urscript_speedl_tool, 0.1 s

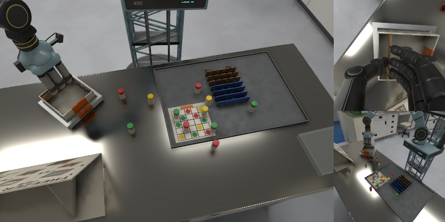R -387 624 479, 4 100 -4, 79 -5 -60, 0, tips 0 -12 175, 30 10 177, 0 9 177, -30 9 177. Camera 1583, 0 86 51, 100 0 0

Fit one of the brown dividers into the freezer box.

speedl(in_tool([0.002, 0.002, 0.032, 0.00, 0.00, 0.00]), a=5)
rq_move(255)
set_thumb([0.000, 0.000, 0.000])
set_index([0.000, 0.000, 0.000])
set_middle([0.000, 0.000, 0.000])
set_ring([0.000, 0.000, 0.000])
